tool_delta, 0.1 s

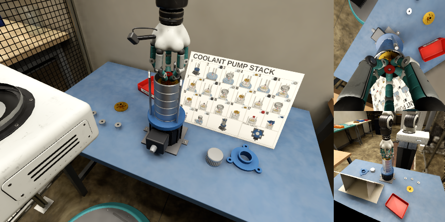R 15 288 477, 0 100 0, 56 0 83, 20, tips 0 -17 146, 17 -5 146, 11 15 146, -11 14 146, -16 -5 146. Base. Camera 584, 2 68 73, 100 -3 0

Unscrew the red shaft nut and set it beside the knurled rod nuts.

R500500500500500448485t500510494i485504491m493487493r508489492l514506492 B500500500
